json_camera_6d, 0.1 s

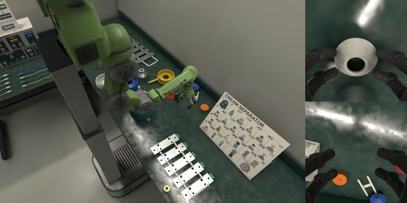R 206 11 1254, 2 64 77, -75 -49 44, 64, tips 19 -40 141, 18 40 141, -18 39 141, -18 -40 141. L -185 -243 1672, 2 64 77, 45 -69 56, 57, tips 19 36 137, 18 -37 137, -18 -36 137, -18 36 137. Base. Camera 1919, -2 -64 -77
{"right": {"position": [0.206, 0.011, 1.254], "rotation": [-0.657, 0.587, -0.473, -0.754, -0.492, 0.435], "gripper": 0.064, "thumb": [0.019, -0.040, 0.141], "index": [0.018, 0.040, 0.141], "middle": [-0.018, 0.039, 0.141], "ring": [-0.018, -0.040, 0.141]}, "left": {"position": [-0.185, -0.243, 1.672], "rotation": [-0.892, -0.337, 0.300, 0.451, -0.693, 0.563], "gripper": 0.057, "thumb": [0.019, 0.036, 0.137], "index": [0.018, -0.037, 0.137], "middle": [-0.018, -0.036, 0.137], "ring": [-0.018, 0.036, 0.137]}, "base": [0.000, 0.000, 0.000]}

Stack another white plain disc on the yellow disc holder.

{"right": {"position": [0.206, 0.012, 1.254], "rotation": [-0.657, 0.587, -0.473, -0.754, -0.493, 0.435], "gripper": 0.064, "thumb": [0.019, -0.040, 0.141], "index": [0.018, 0.040, 0.141], "middle": [-0.018, 0.039, 0.141], "ring": [-0.018, -0.040, 0.141]}, "left": {"position": [-0.184, -0.239, 1.676], "rotation": [-0.893, -0.336, 0.300, 0.450, -0.694, 0.562], "gripper": 0.056, "thumb": [0.019, 0.036, 0.137], "index": [0.018, -0.036, 0.137], "middle": [-0.018, -0.036, 0.137], "ring": [-0.018, 0.036, 0.137]}, "base": [0.000, 0.000, 0.000]}
